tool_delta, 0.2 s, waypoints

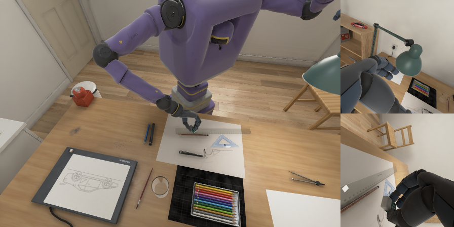R 106 644 410, 29 81 -50, 94 -14 32, 12, tips 16 24 105, 26 52 106, 7 52 106. L 490 182 571, -74 61 -30, -49 -17 85, 83, tips 17 11 104, 26 -92 107, 7 -92 107. Camera 737, -1 79 61, 100 1 0

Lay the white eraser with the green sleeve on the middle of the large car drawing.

R490510518509498513488t504512497i500492497m500496499 L500500500500500500500
